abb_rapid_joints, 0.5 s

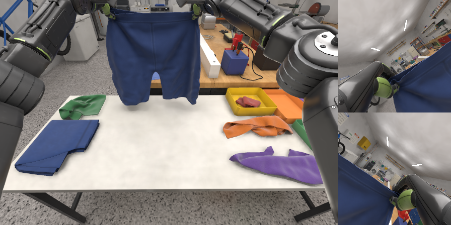R joints 112 9 -103 35 66 -29 43, 814 -101 518, 70 8 -71, 71 8 70, 0, tips 16 41 123, 21 55 125, 4 54 124, -13 50 122, -27 52 109. L joints 101 20 -63 35 58 -35 11, 816 229 517, 69 -8 -71, -71 8 -70, 0, tips 16 -42 123, 22 -56 125, 4 -54 125, -13 -50 122, -28 -52 109. Torso joints 441. Base. Head 0 42. Camera 111 1 616, 74 0 -67, 0 -100 0
T_ROB_R: MoveAbsJ [112.2,8.7,-102.6,34.8,65.9,-28.6,43.2], vmax, fine, tool0;
T_ROB_R: g_MoveTo 0.0;
T_ROB_R: Set_thumb [16.4,40.6,123.4];
T_ROB_R: Set_index [20.6,55.4,125.1];
T_ROB_R: Set_middle [4.0,54.4,124.4];
T_ROB_R: Set_ring [-12.6,50.5,121.6];
T_ROB_R: Set_little [-27.5,52.1,109.1];
T_ROB_L: MoveAbsJ [101.0,19.8,-63.3,35.1,58.4,-34.7,10.7], vmax, fine, tool0;
T_ROB_L: g_MoveTo 0.0;
T_ROB_L: Set_thumb [15.8,-41.7,122.7];
T_ROB_L: Set_index [21.7,-56.0,125.2];
T_ROB_L: Set_middle [3.7,-53.8,125.0];
T_ROB_L: Set_ring [-12.9,-49.6,121.9];
T_ROB_L: Set_little [-27.5,-51.7,109.3];
Set_torso [440.8];
Set_base [0.0,0.0,0.0];
Set_head [0.0,42.0];

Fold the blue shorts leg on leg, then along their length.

T_ROB_R: MoveAbsJ [111.2,6.8,-101.6,30.5,67.8,-27.6,39.6], vmax, fine, tool0;
T_ROB_R: Set_thumb [16.6,52.3,118.9];
T_ROB_R: Set_index [20.2,48.5,122.6];
T_ROB_R: Set_middle [4.3,52.6,123.7];
T_ROB_R: Set_ring [-12.6,50.4,121.6];
T_ROB_L: MoveAbsJ [101.2,18.7,-63.0,32.6,58.8,-33.3,9.3], vmax, fine, tool0;
T_ROB_L: Set_thumb [15.9,-50.2,119.5];
T_ROB_L: Set_index [20.6,-48.7,122.6];
T_ROB_L: Set_middle [4.1,-50.8,123.6];
T_ROB_L: Set_little [-27.5,-51.7,109.4];
Set_head [0.0,42.1];
